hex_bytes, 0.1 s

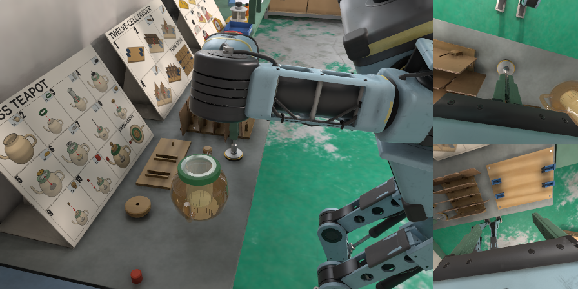R 119 336 1176, 0 100 0, 23 0 97, 110. L 45 534 801, 0 100 1, -21 0 -98, 5. Base. Camera 1409, 0 58 82, 100 0 0

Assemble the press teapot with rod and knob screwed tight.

8008008008008008000008008008007F7805A8CFFB800800800
